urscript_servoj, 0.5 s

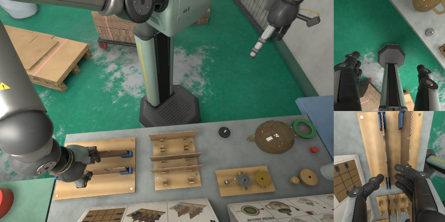R joints 15 121 -45 104 -61 26 -48, 272 -636 131, -7 5 -100, -77 63 9, 24, tips 0 -22 145, 23 20 147, 0 20 146, -23 20 147. L joints 128 25 -101 121 -76 33 -83, 405 67 270, 0 0 -100, 0 -100 0, 126, tips 0 76 145, 23 -74 147, 0 -74 147, -23 -74 147. Torso joints 693. Base. Camera 520 -529 673, -35 34 -87, 70 71 -1
servoj([0.2641, 2.1087, -0.7891, 1.8076, -1.0564, 0.4534, -0.8429]) # right
rq_move(206) # right
set_thumb([0.000, -0.022, 0.145]) # right
set_index([0.023, 0.020, 0.147]) # right
set_middle([0.000, 0.020, 0.146]) # right
set_ring([-0.023, 0.020, 0.147]) # right
servoj([2.2427, 0.4282, -1.7605, 2.1073, -1.3332, 0.5718, -1.4516]) # left
rq_move(0) # left
set_thumb([0.000, 0.076, 0.145]) # left
set_index([0.023, -0.074, 0.147]) # left
set_middle([0.000, -0.074, 0.147]) # left
set_ring([-0.023, -0.074, 0.147]) # left
set_torso([0.693])
set_base([0.000, 0.000, 0.0000])

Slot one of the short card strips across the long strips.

servoj([0.2657, 2.1201, -0.7660, 1.8218, -1.0743, 0.4639, -0.8312]) # right
set_base([0.000, 0.000, -0.0002])
